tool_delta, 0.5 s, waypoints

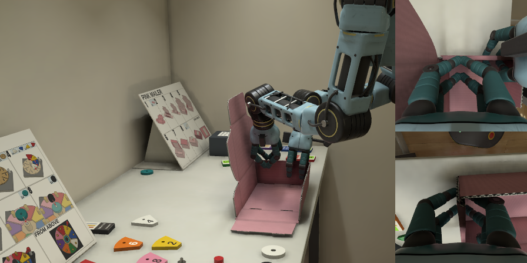R 277 426 1407, -14 99 -1, -32 -5 -94, 3, tips 19 -11 128, 19 8 127, -19 10 128, -19 -10 128. L 194 380 1409, 13 90 42, 95 0 -30, 0, tips 19 4 130, 19 -5 130, -19 -6 131, -19 3 131. Base. Camera 1263, -1 20 98, 100 4 0

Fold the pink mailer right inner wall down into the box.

R500500499500499500497t500517492i500475485m500474484r500528481 L493500514500500499500t500477485i500535474m500535473r500465472 B501501499
